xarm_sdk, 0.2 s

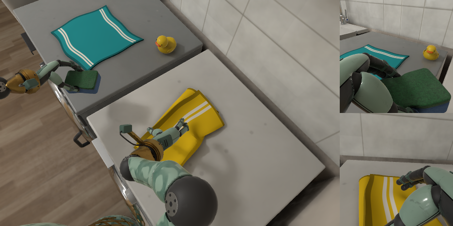R 449 -184 95, 65 18 -74, 37 -92 11, 81, tips 13 -11 103, 18 90 104, 4 90 105. L 537 100 130, 14 -73 -67, -99 -16 -4, 49, tips 13 -6 104, 18 -68 106, 4 -69 105. Camera 191 -200 710, 44 2 -90, 15 -99 6
right.set_servo_cartesian([449.5, -184.2, 94.9, 171.6, -41.8, 27.6])
right.set_gripper_position(850)
right.move_thumb(12.8, -10.6, 103.1)
right.move_index(18.2, 89.5, 103.9)
right.move_middle(3.6, 89.9, 105.1)
left.set_servo_cartesian([537.0, 100.3, 130.5, -176.8, -48.1, -83.4])
left.set_gripper_position(521)
left.move_thumb(12.5, -6.5, 104.4)
left.move_index(17.7, -67.9, 105.6)
left.move_middle(3.6, -69.0, 105.4)

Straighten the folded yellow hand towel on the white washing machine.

right.set_servo_cartesian([455.2, -186.0, 96.3, 171.5, -38.6, 35.6])
right.move_thumb(12.3, -10.5, 103.3)
right.move_index(18.3, 90.1, 103.6)
right.move_middle(3.1, 89.5, 104.8)
left.set_servo_cartesian([537.0, 100.3, 130.4, -176.7, -48.0, -83.4])
left.set_gripper_position(367)
left.move_thumb(13.3, -10.8, 104.4)
left.move_index(17.7, -66.1, 105.5)
left.move_middle(4.0, -66.5, 104.6)
